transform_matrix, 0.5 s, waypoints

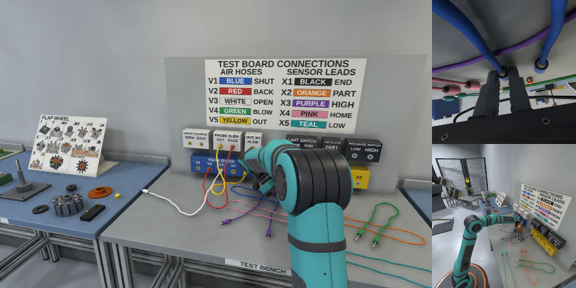R 724 13 17, -34 -69 -64, 90 -45 0, 13. Base. Camera -167 163 563, 93 14 -33, 14 -99 -1
matrix: 0.288 0.895 -0.340 0.724 0.574 -0.446 -0.687 0.013 -0.767 0.003 -0.642 0.017; gripper: 0.013
base: 0.000 0.000 0.000

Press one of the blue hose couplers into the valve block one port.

matrix: 0.274 0.903 -0.331 0.726 0.572 -0.430 -0.699 0.017 -0.773 0.002 -0.634 0.023; gripper: 0.000
